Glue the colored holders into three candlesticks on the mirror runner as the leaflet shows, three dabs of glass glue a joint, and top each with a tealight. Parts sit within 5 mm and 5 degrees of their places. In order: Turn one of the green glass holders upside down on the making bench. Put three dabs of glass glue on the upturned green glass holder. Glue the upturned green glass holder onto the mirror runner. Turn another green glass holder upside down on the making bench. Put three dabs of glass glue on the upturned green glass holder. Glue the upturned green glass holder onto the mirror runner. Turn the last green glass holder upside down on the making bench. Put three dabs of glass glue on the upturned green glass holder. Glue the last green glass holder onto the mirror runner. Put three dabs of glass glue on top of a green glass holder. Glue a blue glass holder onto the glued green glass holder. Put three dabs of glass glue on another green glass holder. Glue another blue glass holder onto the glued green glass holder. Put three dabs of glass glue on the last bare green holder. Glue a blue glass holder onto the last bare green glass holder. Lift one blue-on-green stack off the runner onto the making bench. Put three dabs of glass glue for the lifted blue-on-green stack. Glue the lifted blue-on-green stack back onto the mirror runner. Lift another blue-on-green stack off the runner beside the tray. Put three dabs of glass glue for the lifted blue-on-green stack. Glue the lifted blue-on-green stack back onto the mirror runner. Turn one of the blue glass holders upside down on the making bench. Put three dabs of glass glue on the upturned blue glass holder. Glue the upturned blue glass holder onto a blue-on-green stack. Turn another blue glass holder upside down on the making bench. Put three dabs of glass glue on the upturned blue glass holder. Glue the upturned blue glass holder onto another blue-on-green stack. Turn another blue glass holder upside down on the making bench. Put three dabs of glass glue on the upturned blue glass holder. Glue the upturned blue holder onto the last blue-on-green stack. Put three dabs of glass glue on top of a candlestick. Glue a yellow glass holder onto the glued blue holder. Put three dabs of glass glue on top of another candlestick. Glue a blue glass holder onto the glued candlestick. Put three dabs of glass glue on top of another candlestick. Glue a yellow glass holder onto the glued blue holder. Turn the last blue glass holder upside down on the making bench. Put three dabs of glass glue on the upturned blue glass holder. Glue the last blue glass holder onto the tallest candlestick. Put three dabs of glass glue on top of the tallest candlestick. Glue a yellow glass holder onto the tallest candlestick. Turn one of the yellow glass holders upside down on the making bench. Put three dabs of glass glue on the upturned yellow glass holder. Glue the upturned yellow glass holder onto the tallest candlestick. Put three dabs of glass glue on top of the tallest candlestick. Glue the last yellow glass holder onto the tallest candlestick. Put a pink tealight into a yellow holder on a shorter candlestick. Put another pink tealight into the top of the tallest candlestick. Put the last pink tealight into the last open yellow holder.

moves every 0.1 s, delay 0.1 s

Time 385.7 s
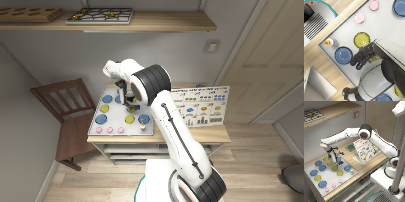C549 R479664390582556509449581471066t521523677i534610678m509609678r486558593l470556584e500560323 E500550

R472502454495490488500t500501500i500499500m500501500r500500501l500500501
R475501453496489487500
R480501455497489487500t500499500i500501500m500501500
R485503458498490487500t500499500
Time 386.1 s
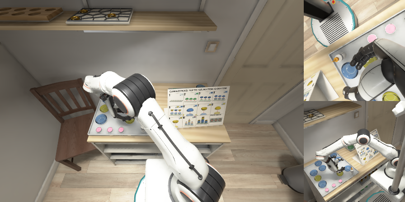C549 R468665371589541521470586457064t521524677i534609678m509610678r486557594l470556585e489562316 E500550

R490503462499489487500
R494504465500488487500
R497503469500488487500
R500503473499487488500
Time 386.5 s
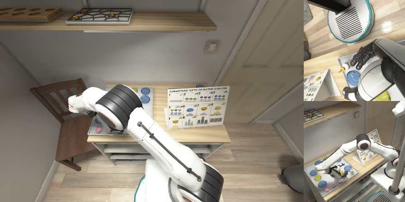C549 R463666356590524537496589454065t521524677i534610678m509610678r486557594l470556585e479565307 E500550

R502504478498487489500
R504504480497487489500
R506504484496486490500
R507504487496486490500
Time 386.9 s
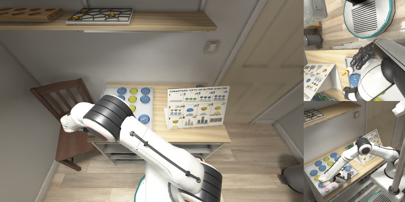C549 R464667348583511555521586453065t521524677i534610678m509610678r486557594l470556585e474567300 E500550

R508504489495487491500
R508504491494487491500
R509504493493487491500
R509505495493488491500
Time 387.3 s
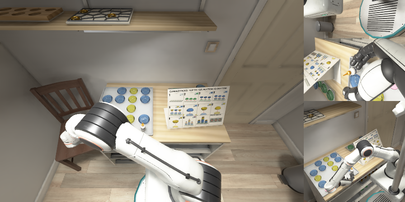C549 R466668345570505571543577453065t521524677i534610678m509610678r486557594l470556585e471567294 E500550

R510505495492487491500
R510505496492488491500
R510505497492488490500
R511505498491489490500
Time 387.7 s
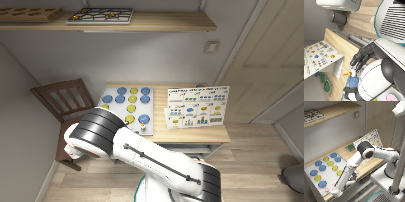C549 R469671344556505583562564455065t521524677i534610678m509610678r486557594l470556585e469567290 E500550

R511505497490489490500
R510505497490489491500
R511506498491489491500
R512506498490489490500
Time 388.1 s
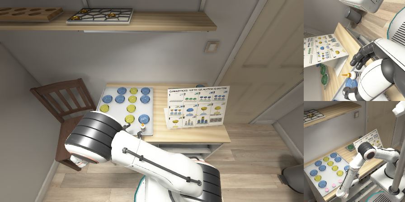C549 R473674343542510590578547459065t521524677i534610678m509610678r486557594l470556585e469567287 E500550

R511505498490490490500
R511505498490491490500
R512507498490491490500
R512507498489491490500
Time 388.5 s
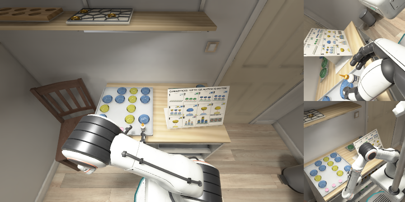C549 R477677342529519594590528466065t521524677i534610678m509610678r486557594l470556585e468566284 E500550

R512506498489491490500
R512506498489491490500
R511506499491492490500
R509505499492493492500
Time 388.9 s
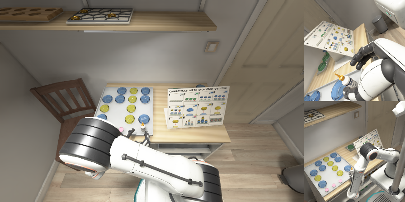C549 R481681342519530593597509477065t521524677i534610678m509610678r486557594l470556585e468565282 E500550

R505503500495496495500
R503501500497498497500
hold
hold
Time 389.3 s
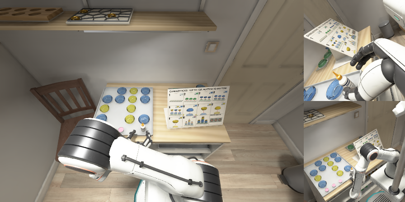C549 R483683341516535592599500483065t521524677i534610678m509610678r486557594l470556585e468565281 E500550

R501500500500500500500
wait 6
R502501502
R502503505
R503505508
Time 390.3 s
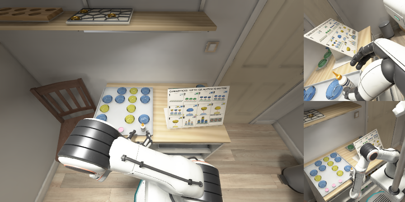C549 R483683342516535592599500483065t521524677i534610678m509610678r486557594l470556585e468566282 E500550

R504507510
R505509513
R504509514
R504508513
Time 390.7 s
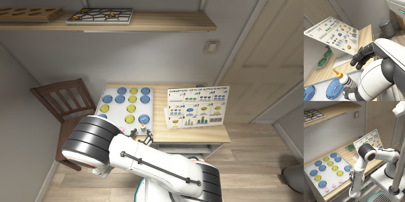C549 R484686346516535592599500483065t521524677i534610678m509610678r486557594l470556585e467568285 E500550

R504507512
R504507511499500500500
R504506509
R502504508
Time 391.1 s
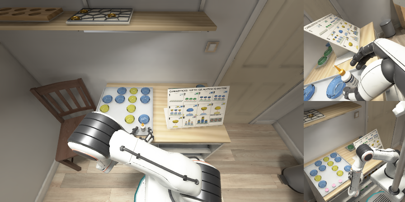C549 R485690352517536592598500482065t521524677i534610678m509610678r486557594l470556585e466572290 E500550

R501503508
R501502506
R502501503
hold
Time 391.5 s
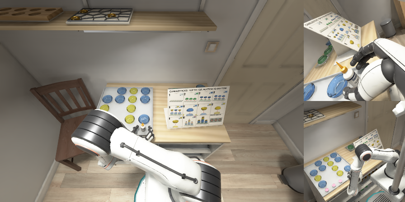C549 R486692355517536592598499482065t521524677i534610678m509610678r486557594l470556585e466573293 E500550

hold
hold
Rt500505500i500495500m500495500
hold
Ri500495500m500495500
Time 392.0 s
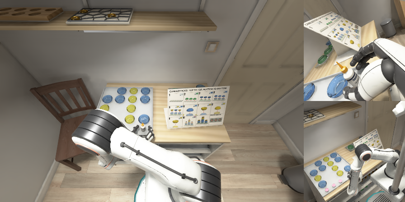C549 R486692355516536592598499483060t521526677i534607678m509607678r486557594l470556585e466573293 E500550

Rt500504500i500495500m500495500
Ri500495500m500495500
Rt500504500i500495500m500495500
Rt500504500i500495500m500495500
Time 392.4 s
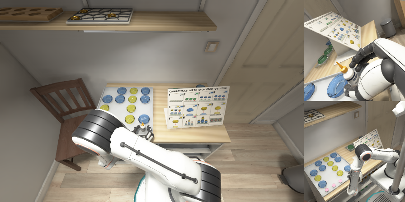C549 R486692355516536592598499483049t522530677i534600678m509601678r486557594l470556585e466573293 E500550

Rt500504500i500495500m500495500
Rt500504500i500495500m500495500
Rt500504500i500495500m500495500
Rt500504500i500495500m500495500
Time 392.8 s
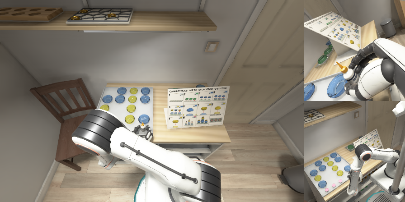C549 R486692355516536592598499483038t522535677i534594678m509594678r486557594l470556585e466573293 E500550

Rt499505500i500495500m500495500
Rt499505500i500495500m500495500
Rt499500500i500495500m500499500
Rt500503499i500499499m500499499
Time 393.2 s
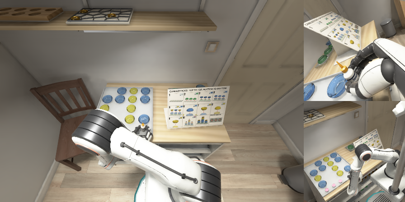C549 R486692355516536592598499483029t521539677i534589678m509589678r486557594l470556585e466573293 E500550

Rt500507498i499499499m500498499r499500497l500500497
Rr499500496l501500496
Ri500498500r500500496
Rm500497499r500500496l501501496
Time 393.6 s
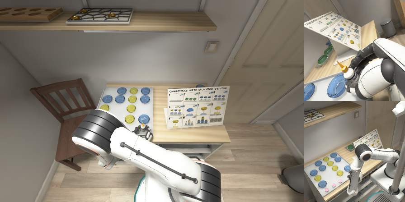C549 R486692355516536592598499483028t521540676i533589678m509590678r486557591l470556582e466573293 E500550

Rt500505499i500497499r500500496
Rr500501496l500501497
hold
Rr500502498l500501498
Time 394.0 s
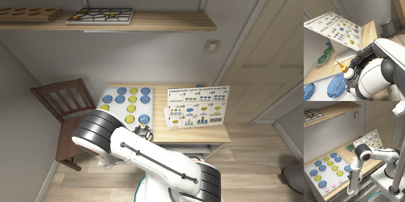C549 R486692355516536592598499483028t521540676i534589678m509590678r486558586l470557578e466573293 E500550

R500497500
R500494500
R501488499
R501481498
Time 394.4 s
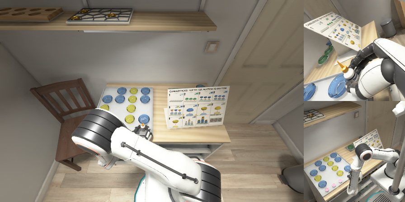C549 R486690355516536592598499483028t521540676i534589678m509590678r486559585l469558576e467572293 E500550

R501477498501500501500
R502475499501501502500
R506477502502501505500
R509481506503502508500
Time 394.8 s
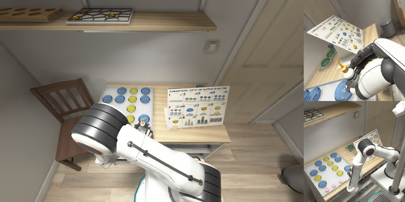C549 R486680355516536592598502482028t521540676i534589678m509590678r486559584l469558576e472564291 E500550

R513487510504503512500
R516493513504503514500
R517496513504504515500
R517497512505505516500
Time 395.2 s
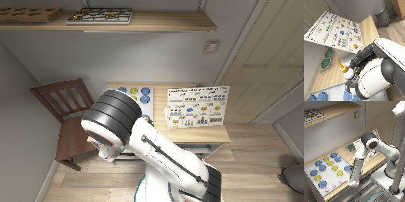C549 R492675360513534593595521479028t521540676i534589678m509590678r486559584l469558576e480555292 E500550

R515497512505505516500
R513496513505506516500
R512496514505507515500
R511496514506507514500
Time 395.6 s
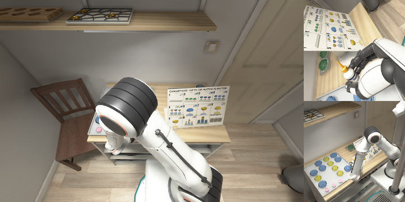C549 R497674366513529595585546474028t521540676i534589678m509590678r486559584l469558576e489549295 E500550

R510495516507507514500t502505500r499500499
R508495518507508514500
R506495521508508513500
R505494523509509511500
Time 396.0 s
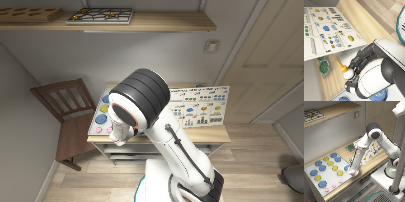C549 R501672374519521596570565471028t522539677i534589678m509589678r486559584l469558576e495545298 E500550

R504493527509509511500
R502493529510509510500
R502493530511509509500
R503492530511510508500t500505499
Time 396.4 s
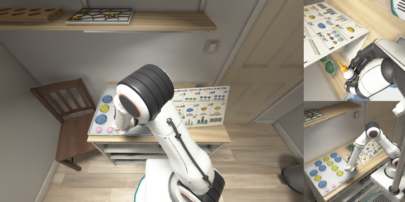C549 R503669386531510595555579474028t522540677i534589678m509589678r485559584l469558576e498546303 E500550

R504491531511510508500
R504492534512509508500
R505492534513509506500
R507491534513510506500
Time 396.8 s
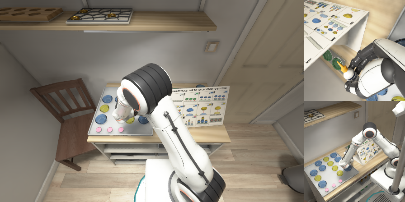C549 R505665401544498590541589481028t522540677i534589678m509589678r485559584l469558576e498550310 E500550

R509491533513510506500
R510491531513509505500
R510493530512509505500
R511494530512509505500
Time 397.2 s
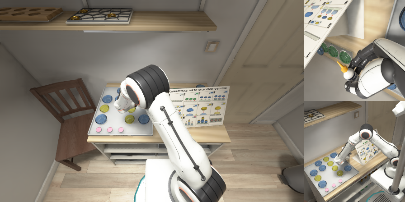C549 R510660415559486580531595494028t522540677i534589678m509589678r485559584l469558576e498557319 E500550

R513494529513510505500
R515495527513510505500
R518496526514509506500
R520496525513509506500
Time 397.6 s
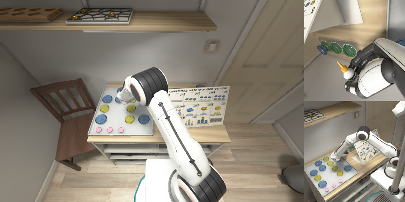C549 R517658427572477565524597508028t522540677i534589678m509589678r485559584l469558576e499564327 E500550

R522496525513509506500t499505498
R523498524513509506500
R524499523513508506500
R527498521513508506500
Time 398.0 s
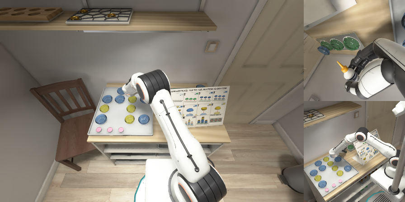C549 R527657437583473548517595524028t521540676i534589678m509590678r485559584l469558576e502572334 E500550

R530498519513508506500
R532500519514507507500
R531501518514506507500
R533501518513506508500
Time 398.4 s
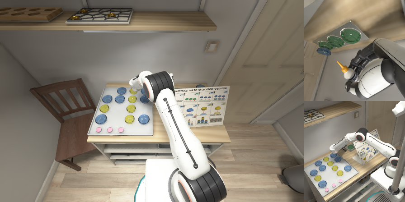C549 R540657445591473531512590542028t521540676i534589678m509590678r485559584l469558576e507578341 E500550

R535501517513506509500
R536501516514505509500
R536502514513504510500
R536502512512504510500
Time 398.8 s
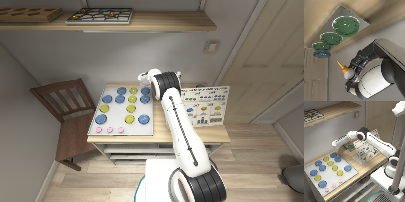C549 R555658452597480516507580559028t521540676i534589678m509590678r485559584l469558576e515581345 E500550

R536501512513503511500
R536503511513503512500
R534503509512502512500
R533503508512502512500
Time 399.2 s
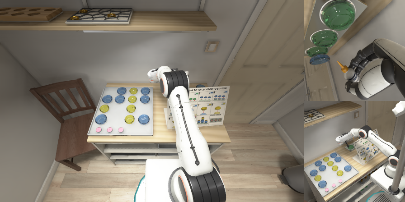C549 R571660457600495507499568573028t521540676i534589678m509590678r485559584l469558576e523580347 E500550

R533503506512502513500
R532503505511502513500
R530503502510502514500
R527504501510502513500
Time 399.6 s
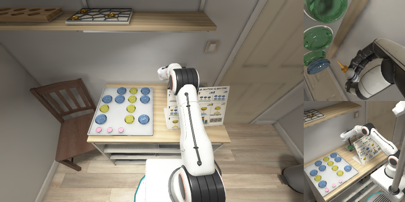C549 R585663460599512503491553584028t521540676i534589678m509590678r485559584l469558576e532577347 E500550

R522505500509501511500
R517509500507501509500
R511511501504501506500
R506516500502500503500
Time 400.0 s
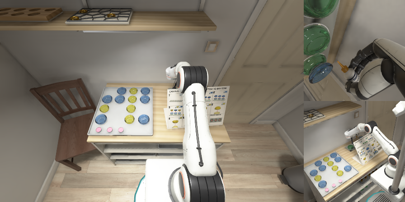C549 R594667461596527502486541590028t521540676i534589678m509590678r485559584l469558576e538574345 E500550

R502516499
R500513499
R499510499
R500506499
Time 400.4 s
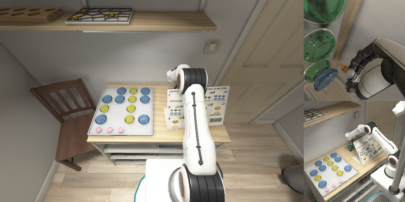C549 R595674461596529503486540591028t521540676i534589678m509590678r485559584l469558576e540577347 E500550

R501502499t501505500m500497499
hold
hold
hold
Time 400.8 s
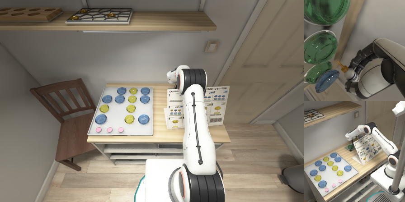C549 R595675461596529503485540591028t522539677i534589678m509589678r485559584l469558576e540578348 E500550

hold
hold
R499499498
hold
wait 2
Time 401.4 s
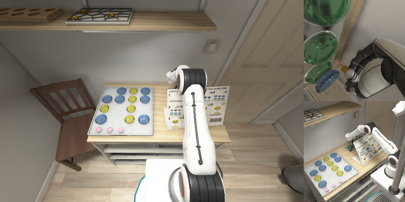C549 R594675461596529503485540591028t522539677i534589678m509589678r485559584l469558576e539578347 E500550

R501500499t500509497i499497499m499495498
R501502499500500499500t501513496i499495499m499493497r500501498l500500498
R502504499500499498500r500501497l500501497
R502505500500499497500i499494498r500501497
R503504500i499493498r500502498
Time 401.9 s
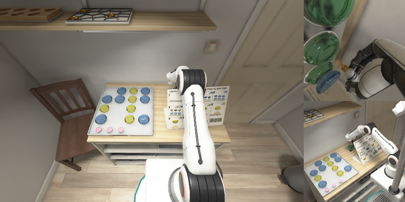C549 R595677461596527504485540590027t522541676i534589678m508589678r486560582l469559574e539579348 E500550

R502502500500499499500r500502498l501500499
hold
R500499499
hold
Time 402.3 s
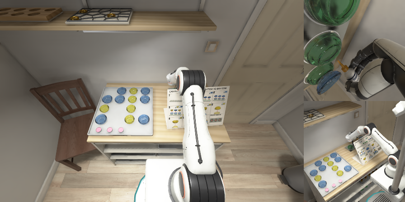C549 R596678461597525504485541590027t522541676i533588678m508589677r486561580l469559573e540580349 E500550

hold
R499500498
R499501497t499512498
R498502497
R498503497
R498503497
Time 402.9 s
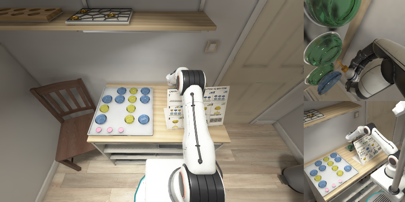C549 R595679461597525504485540590027t521540677i533588678m508589677r486561580l469559572e539580349 E500550

R499501497
R499500498
hold
hold
